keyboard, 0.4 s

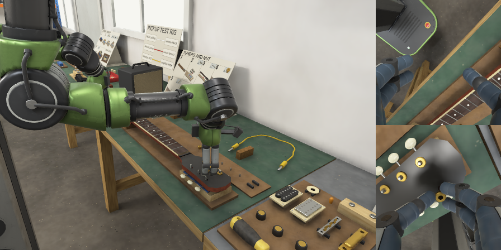R 62 414 619, 0 100 0, 9 0 -100, 6, tips 0 -12 145, 12 11 146, -12 12 147. L -293 355 871, 1 100 0, 34 0 94, 65, tips 0 42 145, 12 -41 147, -12 -41 147. Base. Camera 505, 1 42 91, 100 -2 0

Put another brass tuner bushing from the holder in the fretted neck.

R> f7 s3 x4
